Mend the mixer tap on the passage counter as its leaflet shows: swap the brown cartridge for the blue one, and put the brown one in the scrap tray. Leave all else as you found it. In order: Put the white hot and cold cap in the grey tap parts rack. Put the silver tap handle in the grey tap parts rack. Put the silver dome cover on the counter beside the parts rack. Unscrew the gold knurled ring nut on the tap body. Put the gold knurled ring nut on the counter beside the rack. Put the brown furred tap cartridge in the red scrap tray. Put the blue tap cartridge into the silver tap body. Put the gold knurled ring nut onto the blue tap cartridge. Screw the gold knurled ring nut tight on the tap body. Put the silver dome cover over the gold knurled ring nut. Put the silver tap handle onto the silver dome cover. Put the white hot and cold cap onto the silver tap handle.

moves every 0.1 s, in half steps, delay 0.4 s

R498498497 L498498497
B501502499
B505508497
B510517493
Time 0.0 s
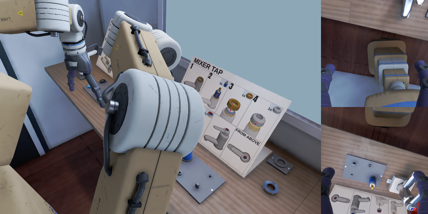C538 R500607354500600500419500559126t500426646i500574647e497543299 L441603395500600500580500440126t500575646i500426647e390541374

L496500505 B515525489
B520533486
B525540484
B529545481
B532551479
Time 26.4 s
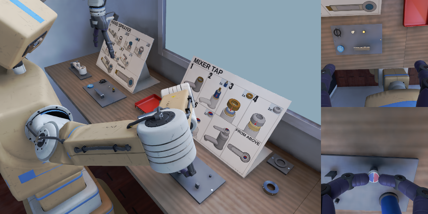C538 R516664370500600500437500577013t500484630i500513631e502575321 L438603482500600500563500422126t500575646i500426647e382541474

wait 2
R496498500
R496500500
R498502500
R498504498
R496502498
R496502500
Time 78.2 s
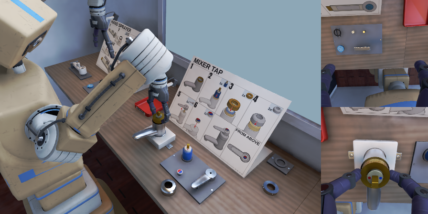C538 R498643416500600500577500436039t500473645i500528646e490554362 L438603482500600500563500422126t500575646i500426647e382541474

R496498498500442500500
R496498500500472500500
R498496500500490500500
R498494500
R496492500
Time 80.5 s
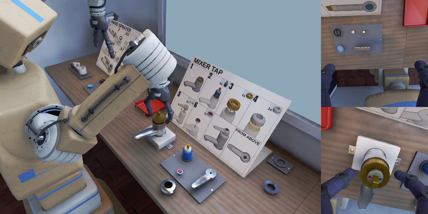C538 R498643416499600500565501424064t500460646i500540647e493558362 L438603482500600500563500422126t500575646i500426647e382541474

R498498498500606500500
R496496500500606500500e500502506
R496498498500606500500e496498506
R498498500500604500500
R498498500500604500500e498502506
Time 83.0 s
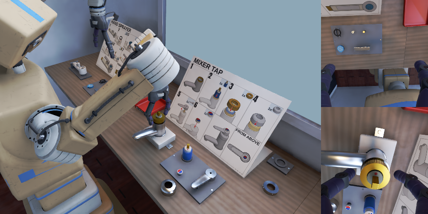C538 R498643416500600499575501566064t500460646i500540647e495559363 L438603482500600500563500422126t500575646i500426647e382541474

hold
Rt500505500i500495500
hold
Rt500505500i500495500
Rt500505500i500495500
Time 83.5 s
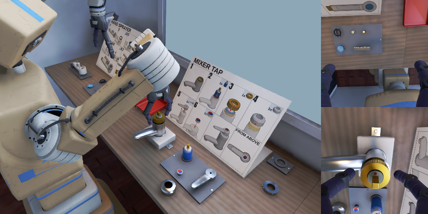C538 R498643416500600499578500563064t500460646i500540647e495559363 L438603482500600500563500422126t500575646i500426647e382541474

Rt500505500i500495500
Rt500506500i500495500
Rt500506500i500495500
Rt500506500i500495500
Rt500506498i500491498
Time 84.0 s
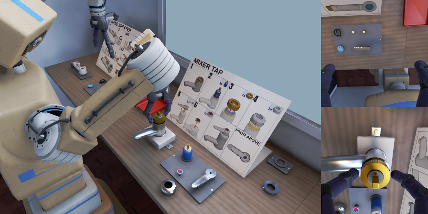C538 R498643416500600499578500563049t500468646i500533647e495559363 L438603482500600500563500422126t500575646i500426647e382541474

Rt500519493i500472490
Rt500531486i500455479
R498496500t500535483i500451474
Ri500451474
hold
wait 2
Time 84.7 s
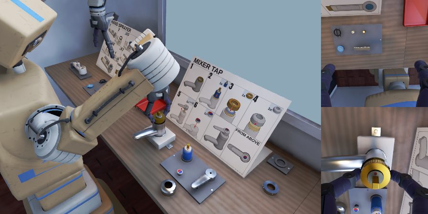C538 R498643416500600499578500563039t500473646i500529646e495559363 L438603482500600500563500422126t500575646i500426647e382541474

R498494500502490500500
R498492500502478500500
R498492500500462500500
R498492500500448500500
R496492500500426500500e488486504
R496492500500406500500
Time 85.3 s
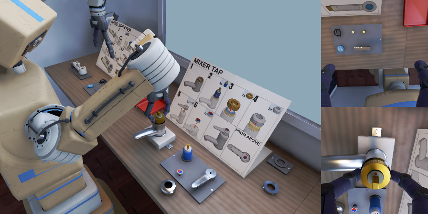C538 R498643415500600500573500568039t500473645i500529646e495559362 L438603482500600500563500422126t500575646i500426647e382541474

R496492500500398500500
R496492500500394500500e484486507
R496492502500396500500
R494492502500394498500
R494492502500396500500e496498504
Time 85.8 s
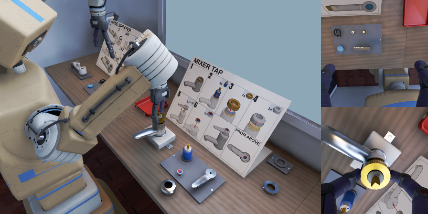C538 R498643415500600500510500599039t500474645i500529646e493557362 L438603482500600500563500422126t500575646i500426647e382541474

R494492502500396500500
R494492502500396500500e502502504
R494492500500394500500
R494492500500396500500e498500504
R492492500500396500500
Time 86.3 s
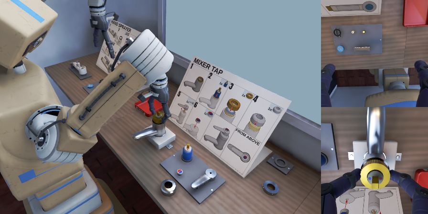C538 R499643416500600500425500567039t500473646i500529646e491555362 L438603482500600500563500422126t500575646i500426647e382541474

R492492500500398500500e498500504
R494492500500400500500e504504504
R494492500500420500500
R494492500500444500500
R494490498500470500500
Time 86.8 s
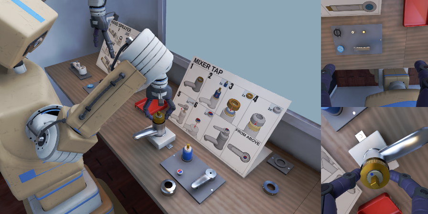C538 R498643416500600500403500476039t500473646i500528646e490554362 L438603482500600500563500422126t500575646i500426647e382541474

R494488498
hold
hold
hold
R494490498500478500500
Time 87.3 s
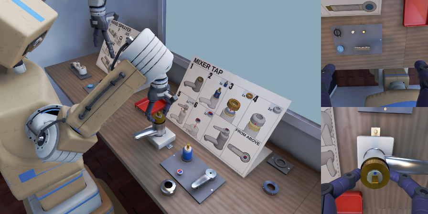C538 R498643416500600501423500436039t500473646i500528646e490554362 L438603482500600500563500422126t500575646i500426647e382541474

R494490498500450500500e502504504
R494488498500424500500
R494488498500406500500e500502504
R494490498500400498500
R494490496500396500500
R494488496500394500500e498500504
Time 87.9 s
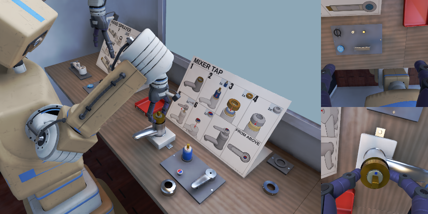C538 R498643416499600501448500415039t500473646i500528646e491554362 L438603482500600500563500422126t500575646i500426647e382541474

R494490496500394500500
R494490496500396500500e500502504
R496490496500396500500
R496490498500398500500e498500506
R496490498500398500500e502504506
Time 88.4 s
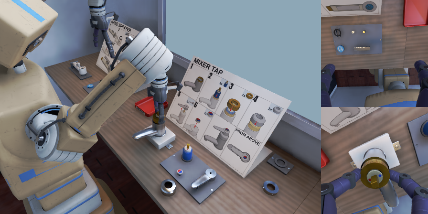C538 R498643416499600500539501408039t500473646i500528646e490554362 L438603482500600500563500422126t500575646i500426647e382541474

R496490498500396500500
R496490498500398500500
R496490498500418500500
R498490498500444500500
R498490500500472500500
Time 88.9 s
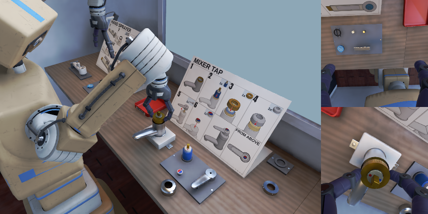C538 R498642416499600500598500479039t500473645i500528646e490554362 L438603482500600500563500422126t500575646i500426647e382541474

R496488500500490500500
hold
hold
hold
R496492500t500519494i500473491
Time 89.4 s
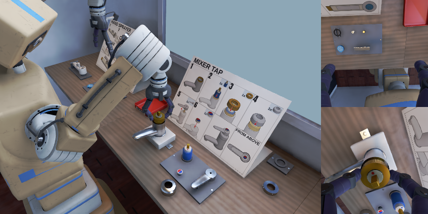C538 R498642416500600500597500524039t500473645i500529646e489553362 L438603482500600500563500422126t500575646i500426647e382541474

R496494498t500499500i500499500
R496494498t500498500i500502500
R498496500500504500500t500496500i500503500
R498498500500524500500t500489500i500509500
R498500498500548500500t500488500i500511500
R498498498498574500500t500492500i500507500
R498498500500594500500
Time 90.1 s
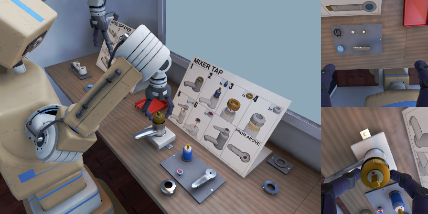C538 R498642416500600500597500524044t500471646i500532647e489552362 L438603482500600500563500422126t500575646i500426647e382541474

R498498500500604500500
R496498498500604500500
R496496498500608500500
R496496498500606500500
R496498500500604500500e506510506
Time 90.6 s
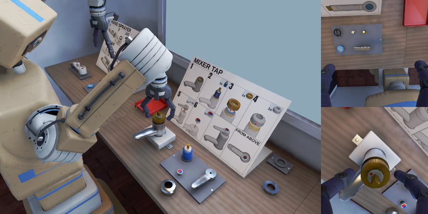C538 R498642416499600500593500464064t500460646i500540647e492556362 L438603482500600500563500422126t500575646i500426647e382541474

R498498500500604500500
R498496500498604500500e498500506
R498496498498606500500
R498496498500606500500e498498504
R498498498500606500500e498498502
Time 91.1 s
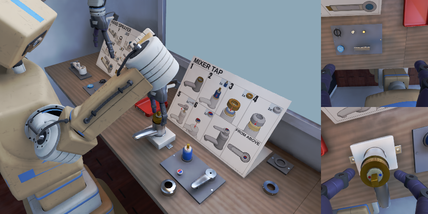C538 R498642416499600501522501403064t500460646i500540647e494559362 L438603482500600500563500422126t500575646i500426647e382541474

R498498500500606500500
R496498500500606500500e498502506
R498498500500606500500
R498496498500604498500e500502506
R498498498500604500500e496496506
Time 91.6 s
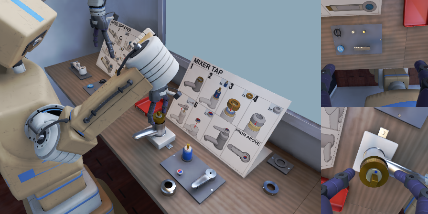C538 R498642416500600500432500427064t500460646i500540647e494559362 L438603482500600500563500422126t500575646i500426647e382541474

R496496500500606500500
R498496500500606500500e498502506
R498498500500608500500e498500506
R498498500500606500500
R498496500500604500500e500502504
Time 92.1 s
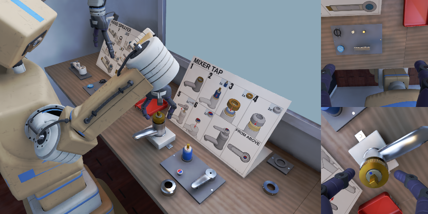C538 R498642416500600500401500515064t500460646i500540647e494558362 L438603482500600500563500422126t500575646i500426647e382541474

R498498498500606500500
R496496498500604500500e500502502
R496498498500606500500e496496502
R498496498500606500500
R498498498500604500500e504506502
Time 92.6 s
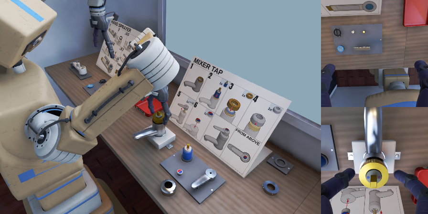C538 R498642416501600500458500591064t500460646i500540647e494559363 L438603482500600500563500422126t500575646i500426647e382541474

R498498500500602500500e500500502
R498498500500584500500
R498496498500558500500
R496496498500528500500
hold
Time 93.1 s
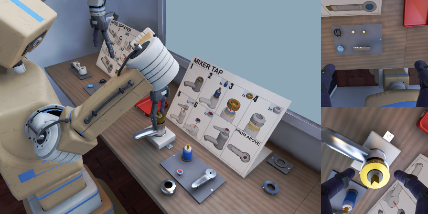C538 R498642416500600499551501586064t500460646i500540647e494559362 L438603482500600500563500422126t500575646i500426647e382541474

hold
R498498500
Rt500505500i500495500
hold
Rt500505500i500495500
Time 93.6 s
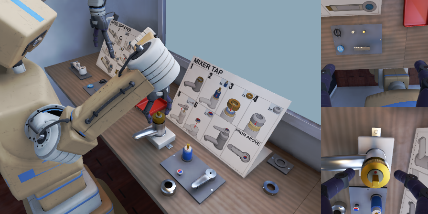C538 R498642416500600499578501563064t500460646i500540647e495559362 L438603482500600500563500422126t500575646i500426647e382541474

Rt500505500i500495500
Rt500505500i500495500
Rt500505500i500495500
Rt500505500i500495500
Rt500505500i500494500
Rt500501500i500499500
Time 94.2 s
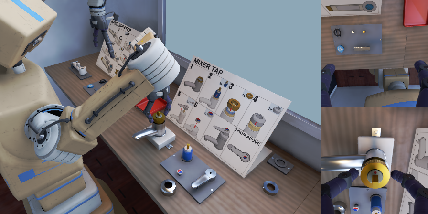C538 R498642416500600499578501563050t500467646i500534647e495559363 L438603482500600500563500422126t500575646i500426647e382541474

Rt500513496i500480494
Rt500526490i500462483
Rt500535484i500450473
Ri500452474
Rt500534484i500451473
Ri500451474
hold
